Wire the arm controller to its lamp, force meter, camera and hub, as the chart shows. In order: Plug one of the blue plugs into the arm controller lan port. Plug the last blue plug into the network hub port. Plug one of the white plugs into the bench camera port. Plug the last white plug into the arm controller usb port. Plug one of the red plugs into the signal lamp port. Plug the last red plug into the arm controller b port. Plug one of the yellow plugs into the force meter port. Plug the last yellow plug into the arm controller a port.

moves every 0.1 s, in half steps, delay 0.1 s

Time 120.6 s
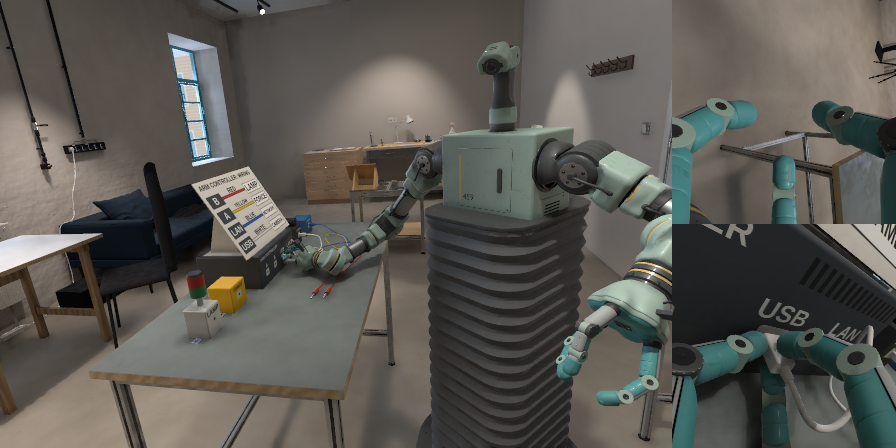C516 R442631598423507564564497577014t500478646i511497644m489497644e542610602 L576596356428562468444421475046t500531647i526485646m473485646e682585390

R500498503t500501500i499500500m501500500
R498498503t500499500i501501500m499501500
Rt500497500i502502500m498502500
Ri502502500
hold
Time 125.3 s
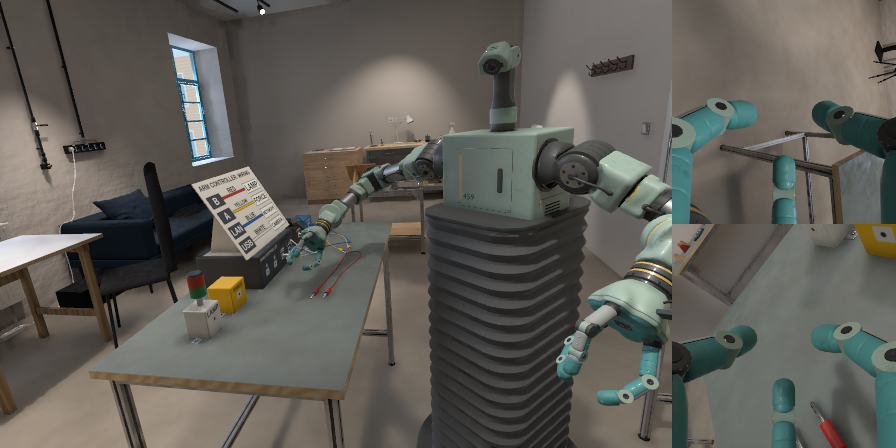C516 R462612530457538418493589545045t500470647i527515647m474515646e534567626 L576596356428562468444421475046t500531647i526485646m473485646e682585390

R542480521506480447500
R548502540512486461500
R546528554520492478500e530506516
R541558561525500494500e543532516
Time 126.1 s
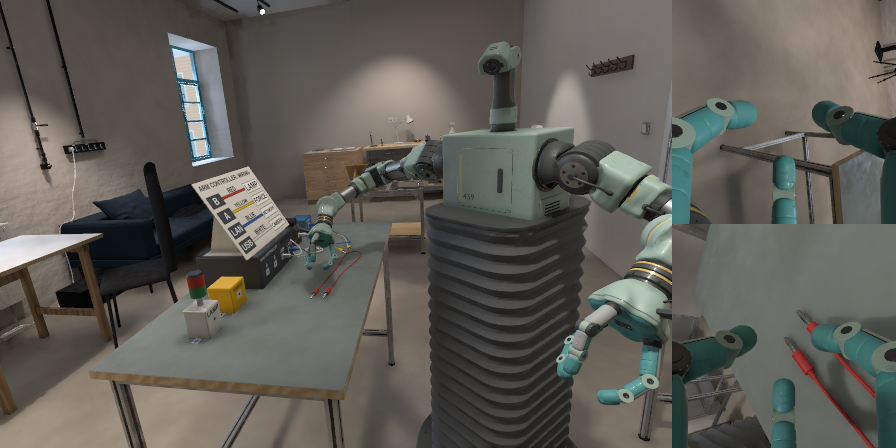C516 R474622542480561423518580558045t500470647i527515647m474515646e539565629 L576596356428562468444421475046t500531647i526485646m473485646e682585390

R502540507
R502520504
R503508502
hold
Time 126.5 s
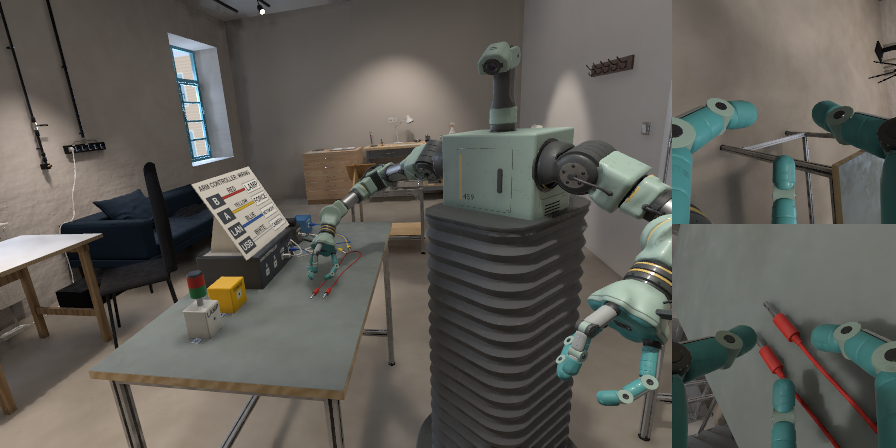C516 R475630543478563425518578560045t500470647i527515647m474515646e539567628 L576596356428562468444421475046t500531647i526485646m473485646e682585390

hold
hold
R501504493t500508500i492496500m507496500
R498510486502500501500t500504499i495497498m504498499
R497522475t500514495i482490492m517490493
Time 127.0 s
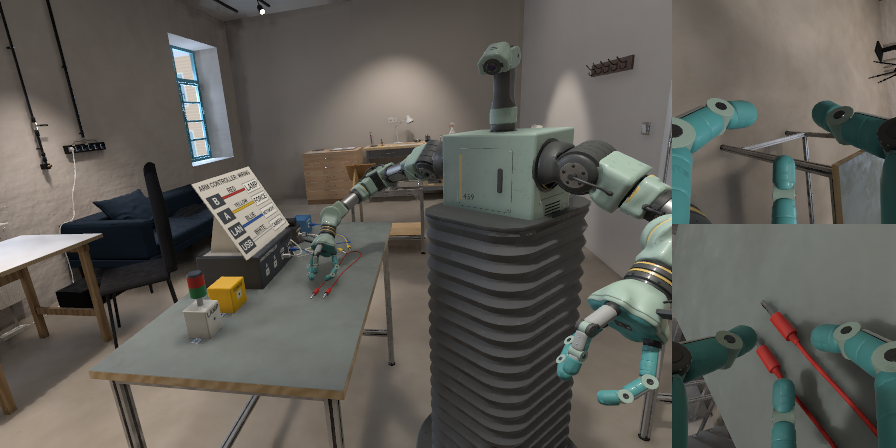C516 R475631543478563425518578560042t500471647i526514647m475514646e539568628 L576596356428562468444421475046t500531647i526485646m473485646e682585390

R496530469t500505500i495498500m504498500
R498532470500502500500t500502502i499500502
R499530476t500499503i503502504m498501504
R501522486t500506498i492495497m508495497
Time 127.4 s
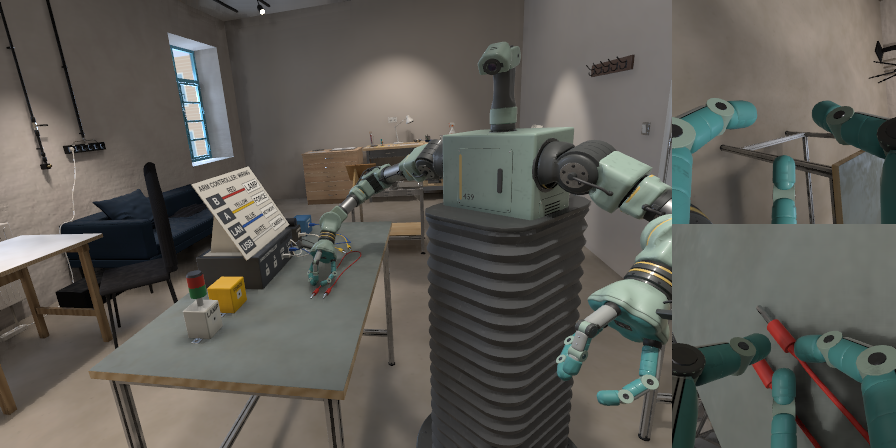C516 R474636539478563426518578561023t500480646i516510645m483509645e534569625 L576596356428562468444421475046t500531647i526485646m473485646e682585390

R502514494t500518491i478487487m522487487
Rt500500501i501501500m499501500
R502502501t500494503i508505504m493505504
Ri511508506m489508506
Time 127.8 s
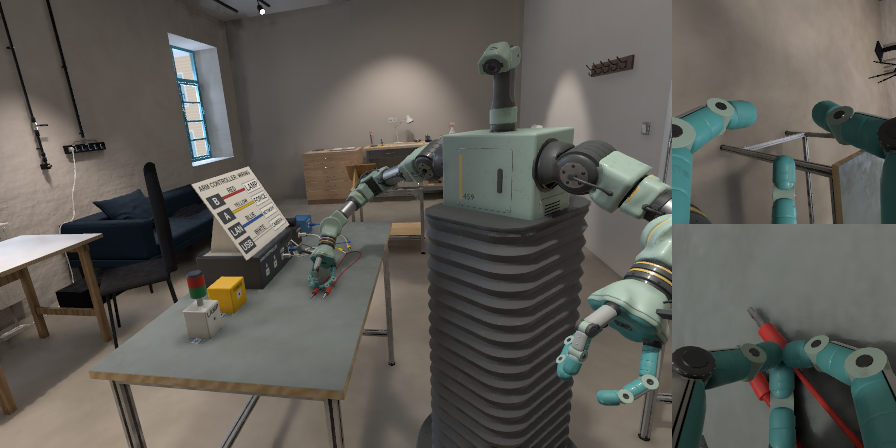C516 R474639537478563426518578560002t500490642i508503642m492503642e533571624 L576596356428562468444421475046t500531647i526485646m473485646e682585390

Rt500496501m493506504
Ri507506503m493506503
Ri507506503m493506503
Ri484492492m516492492
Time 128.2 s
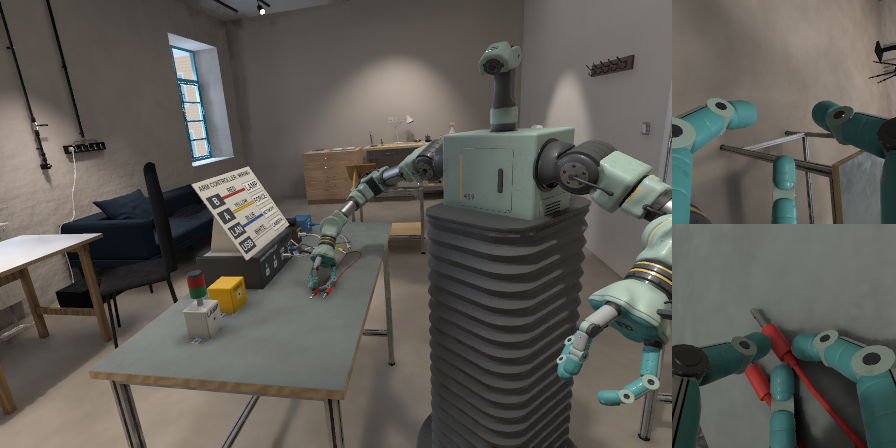C516 R474638537477563426518578560019t500480646i515507645m486507645e533571624 L576596356428562468444421475046t500531647i526485646m473485646e682585390

Ri482491490m518491490
Ri483492491m517492491
Ri489497494m510497494
Ri490500495m510500495
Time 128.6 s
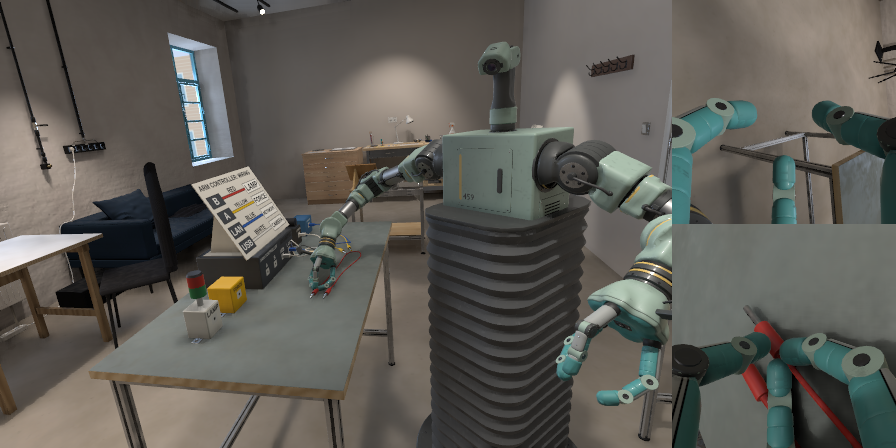C516 R474639537478563426518577560008t500480646i508501642m492500642e533572624 L576596356428562468444421475046t500531647i526485646m473485646e682585390

hold
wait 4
R502490501
R502482501
R501470498
